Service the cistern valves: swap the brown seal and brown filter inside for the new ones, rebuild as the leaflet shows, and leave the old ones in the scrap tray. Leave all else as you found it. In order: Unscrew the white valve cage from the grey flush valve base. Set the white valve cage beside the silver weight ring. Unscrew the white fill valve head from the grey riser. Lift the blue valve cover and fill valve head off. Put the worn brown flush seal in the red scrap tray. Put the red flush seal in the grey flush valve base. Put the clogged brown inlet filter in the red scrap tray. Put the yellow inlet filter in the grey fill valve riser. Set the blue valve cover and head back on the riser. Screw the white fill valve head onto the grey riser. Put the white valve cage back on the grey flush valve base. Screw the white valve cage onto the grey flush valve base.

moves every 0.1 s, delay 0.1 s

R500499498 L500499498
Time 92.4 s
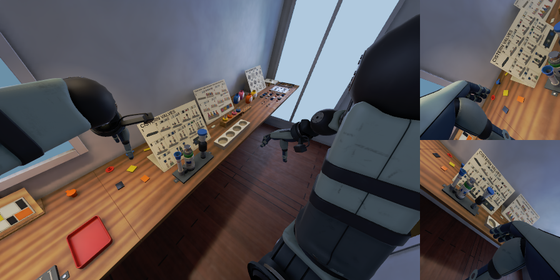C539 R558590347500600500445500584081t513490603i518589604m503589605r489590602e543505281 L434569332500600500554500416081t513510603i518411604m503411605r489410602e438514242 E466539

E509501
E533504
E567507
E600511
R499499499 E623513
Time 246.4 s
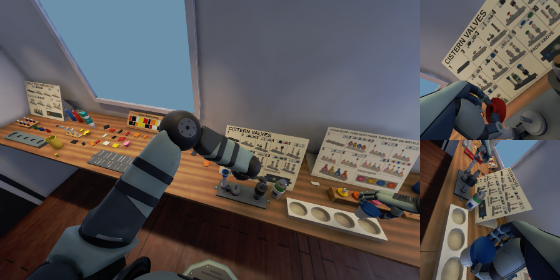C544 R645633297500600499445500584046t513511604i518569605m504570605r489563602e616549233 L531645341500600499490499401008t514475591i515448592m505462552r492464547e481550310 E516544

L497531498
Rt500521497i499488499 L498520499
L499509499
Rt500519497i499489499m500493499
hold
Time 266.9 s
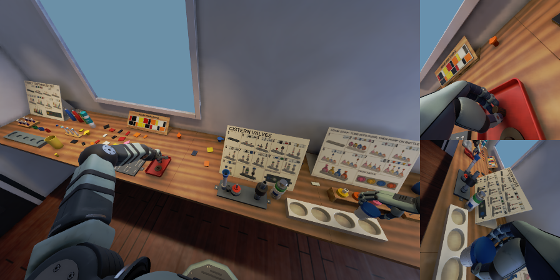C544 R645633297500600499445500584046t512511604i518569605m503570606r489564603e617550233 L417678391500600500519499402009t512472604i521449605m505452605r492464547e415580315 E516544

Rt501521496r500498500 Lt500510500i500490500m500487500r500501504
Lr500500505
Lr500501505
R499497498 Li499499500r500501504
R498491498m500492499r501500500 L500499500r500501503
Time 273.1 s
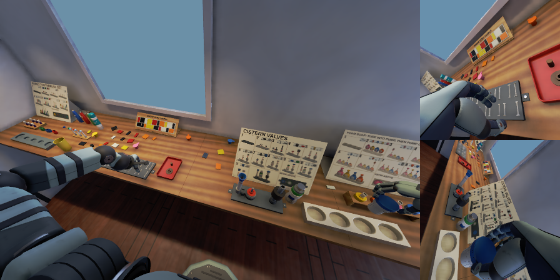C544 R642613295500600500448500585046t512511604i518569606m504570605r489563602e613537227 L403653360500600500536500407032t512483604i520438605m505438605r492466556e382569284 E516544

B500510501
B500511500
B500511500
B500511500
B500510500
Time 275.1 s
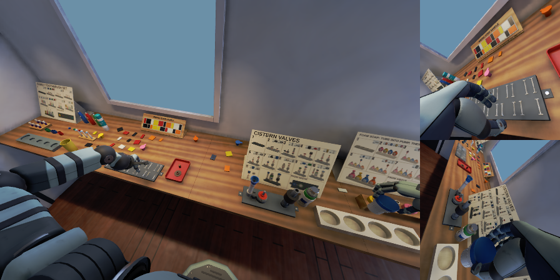C544 R642613295500600500448500585046t512511605i518569606m504570605r489563602e613537227 L403653360500600500536500407032t512483604i520438605m505438605r492466556e382569284 E516544

B500510500
Rt502522496 B500510500
B500511500
B500511500
B500511500
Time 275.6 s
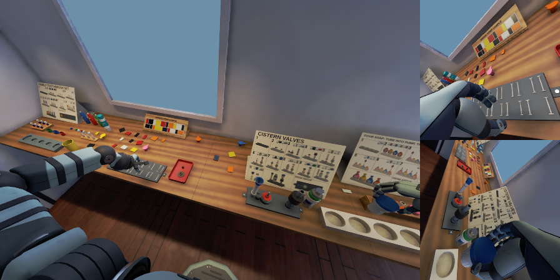C544 R642613295500600500448500585046t512511605i518569606m504570605r489563602e613537227 L403653360500600500536500407032t512483604i520438605m505438605r492466556e382569284 E516544

B500510501
B500509501
B500508500
B500508500
B500507500
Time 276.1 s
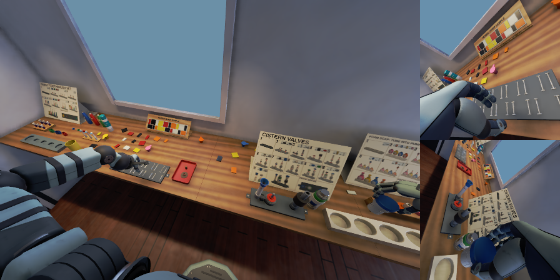C544 R642613295500600500448500585046t512511605i518569606m504570605r489563602e613537227 L403653360500600500536500407032t512483604i520438605m505438605r492466556e382569284 E516544

B500505500
B500503500
hold
B500501500
B500502500
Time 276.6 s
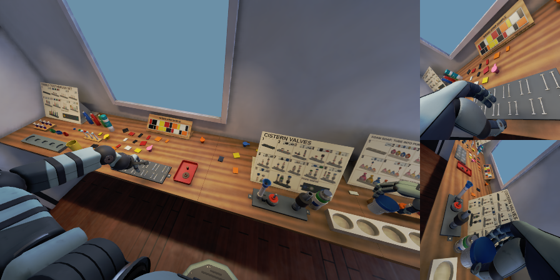C544 R642613295500600500448500585046t512511605i518569606m504570605r489563602e613537227 L403653360500600500536500407032t512483604i520438605m505438605r492466556e382569284 E516544

B500503500
B500504500
B500506500
B500507500
B500508500
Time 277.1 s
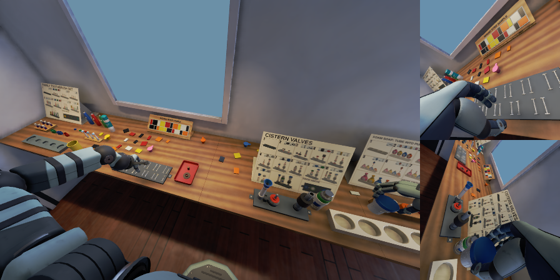C544 R642613295500600500448500585046t512511605i518569606m504570605r489563602e613537227 L402653360500600500536500407032t512483604i520438605m505438605r492466556e382569284 E516544

B500509500
B500510500
B500510500
B500510500
B500511500
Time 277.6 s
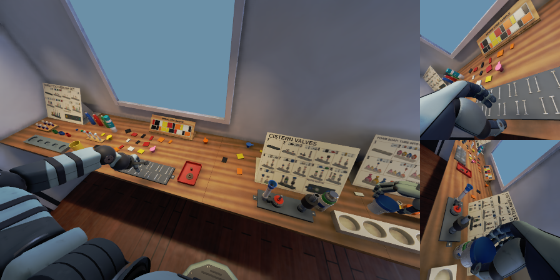C544 R642613295500600500448500585046t512511605i518569606m504570605r489563602e613537227 L403653360500600500536500407032t512483604i520438605m505438605r492466556e382569284 E516544

B500511500
B500510500
B500509500
B500509500
B500508500
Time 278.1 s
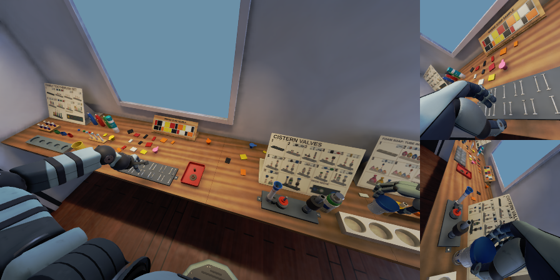C544 R642613295500600500448500585046t512511605i518569606m504570605r489563602e613537226 L403653360500600500536500407032t512483604i520438605m505438605r492466556e383569284 E516544

B500506500
B500505500
B500504500
hold
hold
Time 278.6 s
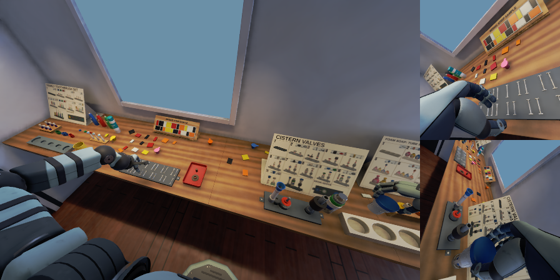C544 R642613295500600500448500585046t512511605i518569606m504570605r489563602e613537227 L403653360500600500536500407032t512483604i520438605m505438605r492466556e382569284 E516544

B500501500
B500503500
B501505500
B501506500
B500507500
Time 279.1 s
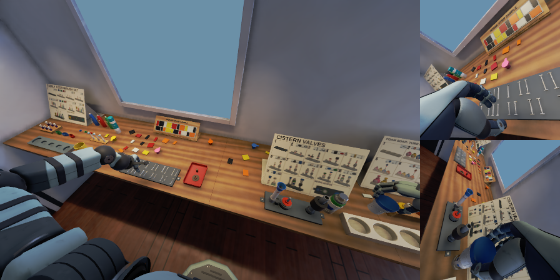C544 R642613295500600500448500585046t512511605i518569606m504570605r489563602e613537227 L402653360500600500536500407032t512483604i520438605m505438605r492466556e382569284 E516544

B500508501
Rt503522495r500499501 B500509501
B500510500
B500511500
Rt501522495i499487498r500501500 B500511500
